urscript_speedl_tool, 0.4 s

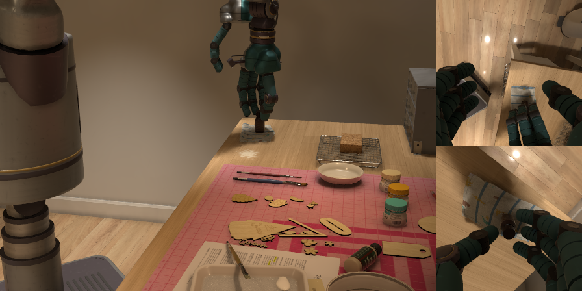R 137 478 1864, -2 100 6, -37 -6 93, 43, tips 0 -36 232, 37 24 233, 0 35 234, -37 20 233. L 78 353 2065, 0 100 -1, 100 0 -5, 130, tips 0 81 232, 37 -77 235, 0 -77 235, -37 -78 235. Camera 558, 0 31 95, 100 1 0

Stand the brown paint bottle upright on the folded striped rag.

speedl(in_tool([0.000, 0.002, -0.010, 0.00, 0.00, 0.00]), a=5) # right
rq_move(201) # right
set_thumb([0.000, 0.009, -0.001]) # right
set_index([0.000, 0.008, 0.001]) # right
set_middle([0.000, -0.011, 0.000]) # right
set_ring([0.000, 0.000, 0.000]) # right
speedl(in_tool([0.000, 0.000, 0.000, 0.00, 0.00, 0.00]), a=5) # left
rq_move(90) # left
set_thumb([0.000, 0.000, 0.000]) # left
set_index([0.000, 0.000, 0.000]) # left
set_middle([0.000, 0.000, 0.000]) # left
set_ring([0.000, 0.000, 0.000]) # left
